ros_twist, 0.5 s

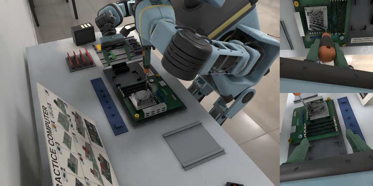R 397 -137 130, 0 82 -57, 100 1 0, 90. L 332 25 215, 0 0 -100, -27 -96 0, 31. Base. Camera 659 735 732, -29 -69 -66, -92 40 -2

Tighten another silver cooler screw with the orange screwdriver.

right_twist: {linear: {x: 0.000, y: 0.000, z: 0.000}, angular: {x: 0.00, y: 0.00, z: 0.00}}
right_gripper: {position: 0.090}
left_twist: {linear: {x: 0.000, y: 0.000, z: -0.007}, angular: {x: 0.00, y: 0.00, z: 0.00}}
left_gripper: {position: 0.000}
cmd_vel: {linear: {x: 0.000, y: 0.000}, angular: {z: 0.000}}
